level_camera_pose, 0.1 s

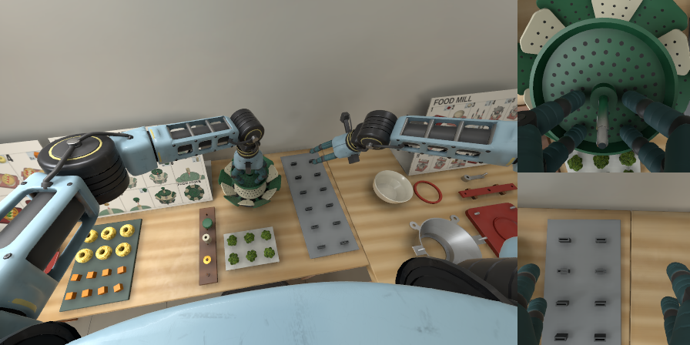R 247 528 414, -8 91 42, 98 0 19, 112, tips 18 -66 131, 19 65 131, -19 65 132, -19 -65 131. L -31 565 348, -1 100 1, 100 1 2, 32, tips 19 24 131, 19 -25 131, -19 -24 131, -19 24 131. Base. Head -9 57. Camera 702, 0 84 54, 100 0 0
R562632353492591542598500519112t500500500i500500500m500500500r500500500 L492641337499600501600501502032t500500500i500500500m500500500r500500500 B500500500 E500500

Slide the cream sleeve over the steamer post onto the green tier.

Ri500501500 L492638337i500499500m500501500
